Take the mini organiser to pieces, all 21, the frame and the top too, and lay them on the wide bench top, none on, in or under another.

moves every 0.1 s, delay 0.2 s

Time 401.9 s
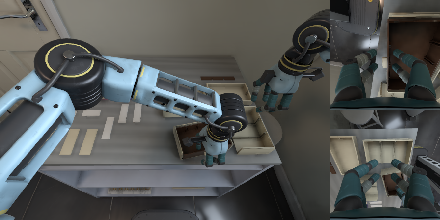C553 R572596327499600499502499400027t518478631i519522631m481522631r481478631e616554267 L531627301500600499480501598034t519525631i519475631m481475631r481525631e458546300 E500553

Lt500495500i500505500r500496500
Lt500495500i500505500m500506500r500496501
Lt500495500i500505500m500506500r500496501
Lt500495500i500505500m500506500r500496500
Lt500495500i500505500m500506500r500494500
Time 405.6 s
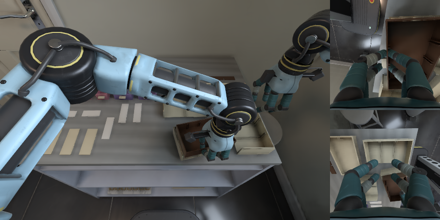C553 R572596327499600499502499400027t518478631i519522631m481522631r481478631e616554267 L531617300500600499481501598000t519510630i519498629m481488631r481512631e457541300 E500553

L483483499500502501500
L473489501500503500500
L464494502500504500500
L457498503500504500500
L453500503500505500500
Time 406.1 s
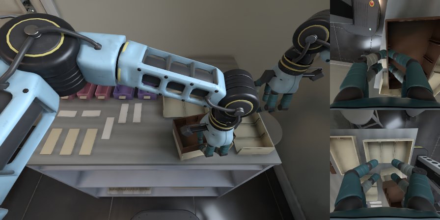C553 R572596327499600499502499400027t518478631i519522631m481522631r481478631e616554267 L527609300499600499482501598000t519510630i519498629m481488631r481513631e452537301 E500553

L452500503500505500500
L451500502500505501500
L451500502500505501500
L450501502500504501500
L450501502500505501500
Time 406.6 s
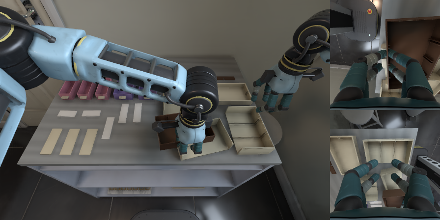C553 R572596327499600499502499400027t518478631i519522631m481522631r481478631e616554266 L508609301500600500488500599000t519510630i519498629m481488631r481513631e432535301 E500553

L450501502500504501500e454497489
L451501502500505501500
L452502502500505501500
L456502501500505500500
L460504501500505500500
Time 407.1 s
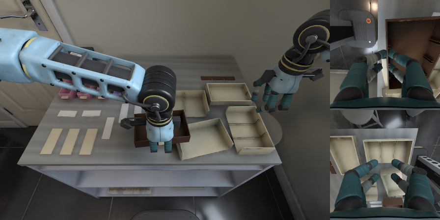C553 R572596327499600499502499400027t518478631i519522631m481522631r481478631e617554266 L490610302500600500494500600000t519510630i519498629m481488631r481513631e414534297 E500553

L467507501
L473511500500502501500
L481516499
L486520499
L490523499
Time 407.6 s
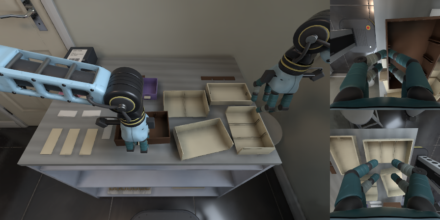C553 R572596327499600499502499400027t518478631i519522631m481522631r481478631e617554266 L477612303500600500499500600000t519510630i519498629m481488631r481513631e403536293 E500553

L493523500
L495521500
L496518499
L497512499
Lt499486493i500519488m500531481r500472484
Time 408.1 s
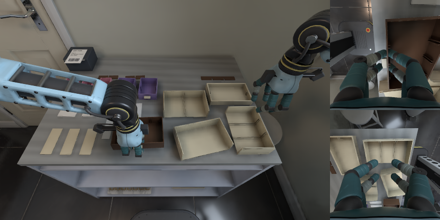C553 R572596327499600499502499400027t518478631i519522631m481522631r481478631e617554266 L473620303499600499500501600000t519510630i519498629m481488631r481513631e401540293 E500553

L499502499
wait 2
L499500499
L499501499
L499503499
L499504499e502499501
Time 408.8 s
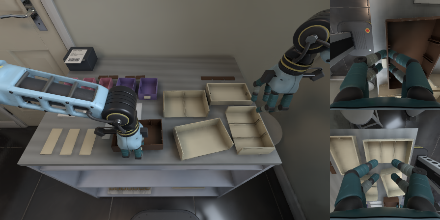C553 R572596327499600499502499400027t518478631i519522631m481522631r481478631e617554266 L473623303499600499500501600000t518510630i519498629m481488631r481513631e401541293 E500553

L499505499
L499505499
L500505499
L500505499
L500506499
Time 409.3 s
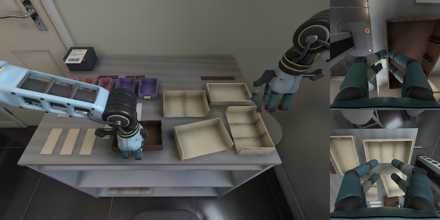C553 R572596327499600499502499400027t518478631i519522631m481522631r481478631e617554266 L472625303499600499500501600000t518510630i519498629m481488631r481513631e402541293 E500553

L500506499
L499506499
L499506499
L499506500
L499505500
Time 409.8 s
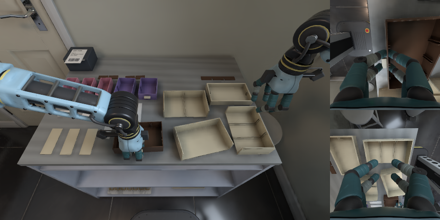C553 R572596327499600499502499400027t518478631i519522631m481522631r481478631e617554266 L473628303499600499500501600000t518510630i519498629m481488631r481513631e402543294 E500553

L499505500
L499505499
L499499499
hold
hold
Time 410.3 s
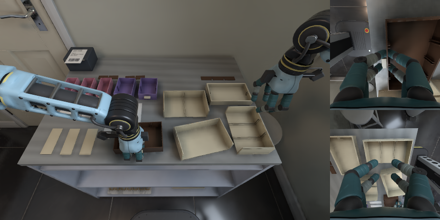C553 R572596327499600499502499400027t518478631i519522631m481522631r481478631e617554267 L472629303499600500500500600000t518510630i519498629m481488631r481512631e402544294 E500553

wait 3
L500500499t500492497i500512494m500520490r500482492
Lt500499500i500502499m500504499r500497499
Lt500502500i500498500m500498500r500502500
Lt500504500i500496500m500496500r500504500
Lt500508500i500488501m500492500r500507500
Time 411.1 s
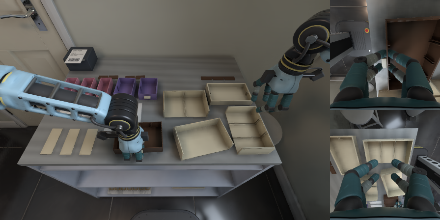C553 R572596327499600499502499400027t518478631i519522631m481522631r481478631e617554267 L472629303499600500500500600000t518511630i519497629m481488631r481513631e402543294 E500553

Lt500517500i500477501m500484499r500515500
Lt500512501i500480502m500488500r500511500
Lm500493499r500507500
hold
hold
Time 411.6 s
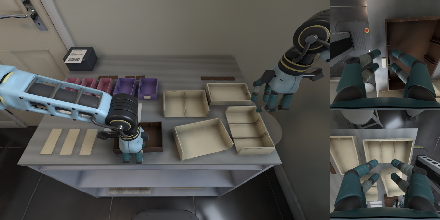C553 R572596327499600499502499400027t518478631i519522631m481522631r481478631e617554266 L472629303499600500500500600033t518526631i519477631m481474631r481526631e402543294 E500553

L499498499
L499493499
L499486499
L499478499
L500471499
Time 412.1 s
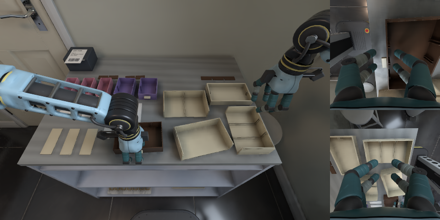C553 R572596327499600499502499400027t518478631i519522631m481522631r481478631e617554266 L472628303499600500500500600037t518527631i519474631m481473631r481527631e402543294 E500553

L500467499
L499465499
L497466499
L493466498
L487467498
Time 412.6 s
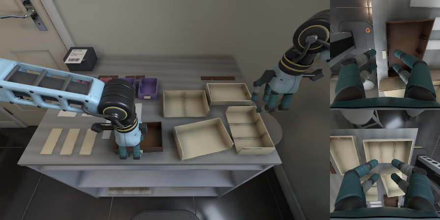C553 R572596327499600499502499400027t518478631i519522631m481522631r481478631e617554266 L472617303499600500499500600037t518527631i519474631m481473631r481527631e400539292 E500553

L479467497
L468467496
L458466494e463494462
L451465493
L448466493
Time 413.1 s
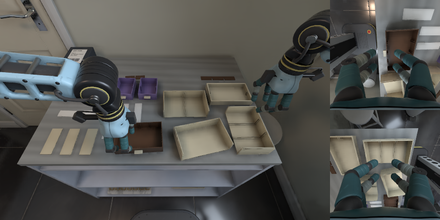C553 R572596327499600499502499400027t518478631i519522631m481522631r481478631e617554266 L464603302499600500500500600037t518527631i519474631m481473631r481527631e390534282 E500553

L446468493
L443472494
L439476495
L435480496
L433482496499500501500
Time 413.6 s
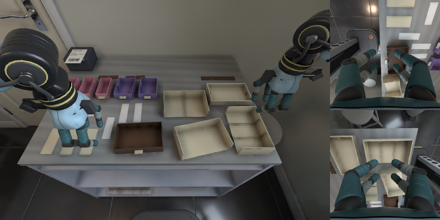C553 R572596327499600499502499400027t518478631i519522631m481522631r481478631e617554267 L443591300500600500500500600037t518527631i519474631m481473631r481527631e376538262 E500553

L431484496
L431485496
L431485496
L432485496
L435486496
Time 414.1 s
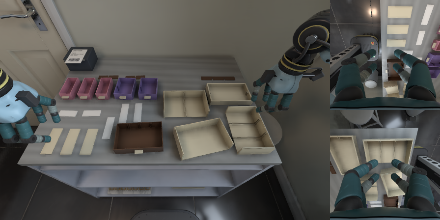C553 R572596327499600499502499400027t518478631i519522631m481522631r481478631e617554267 L420585300501600500500500600037t518527631i519474631m481473631r481527631e370548246 E500553

L442488496
L451490496
L463492497
L475494497
L486497498
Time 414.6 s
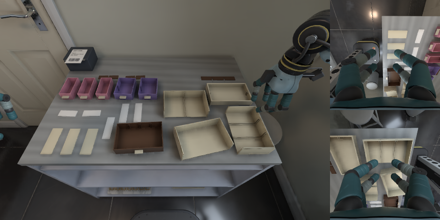C553 R572596327499600499502499400027t518478631i519522631m481522631r481478631e617554267 L398580299501600500500500600037t518527631i519474631m481473631r481527631e369555234 E500553

hold
hold
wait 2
L500499499
hold
L501499499
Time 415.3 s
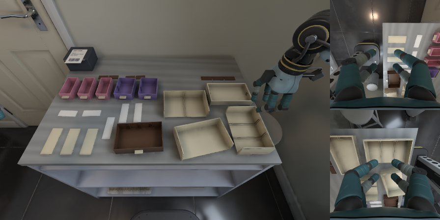C553 R572596327499600499502499400027t518478631i519522631m481522631r481478631e617554267 L393579298499600499500501600037t518527631i519474631m481473631r481527631e369556232 E500553

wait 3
R499495498t500496500i500504500m500504500r500496500 Lt500503500i500496500m500496500r500503500
R497489496t500484500i500516500m500516500r500484500 Lt500515500i500484500m500484500r500515500
R495482494t500473500i500528500m500528500r500472500 Lt500527500i500473500m500473500r500527500
R494478492t500467500i500534500m500534500r500466500 Lt500528500i500471500m500471500r500529500
R493475492i500526500
R493473492 Lt500509499
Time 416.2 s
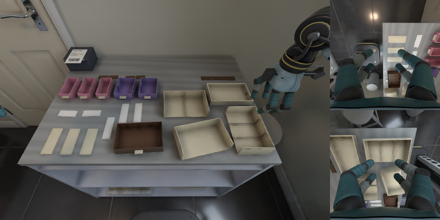C553 R571593326499600499502499400052t518465631i519533631m481533632r481467631e617554267 L393579298499600499500501600061t518540632i519462632m481462631r481538632e369555232 E500553

R492473491
R492473491
R493476492
R495480494
R497487495
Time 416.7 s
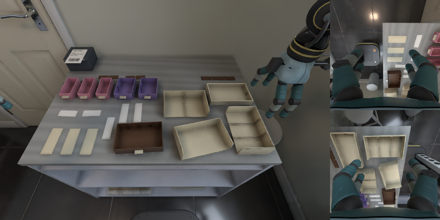C553 R569583324499600499502499400101t518441631i519559631m481559631r481441631e616551268 L393579298499600499500501600101t518559631i519442631m481441631r481558631e369555232 E500553

hold
hold
hold
hold
hold
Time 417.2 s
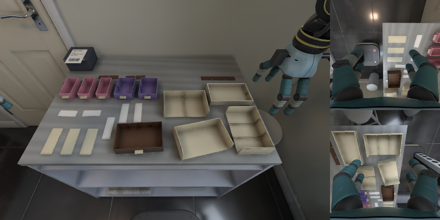C553 R567578322500600499502499400101t518441631i519559631m481559631r481441631e615550269 L393579298499600499500501600101t518559631i519441631m481441631r481558631e369555232 E500553

hold
hold
hold
hold
hold
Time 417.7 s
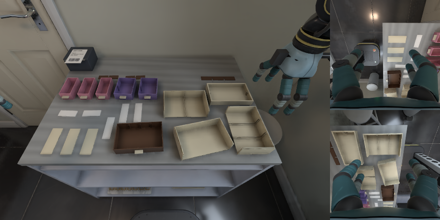C553 R567578322499600499502499400101t518441631i519559631m481559631r481441631e615550270 L393579298499600499500501600101t518559631i519441631m481441631r481558631e369555232 E500553

hold
hold
hold
hold
hold
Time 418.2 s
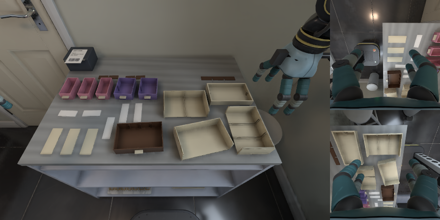C553 R567578322499600499502499400101t518441631i519559631m481559631r481441631e615550270 L393579298499600499500501600101t518559631i519441631m481441631r481558631e369555232 E500553

done
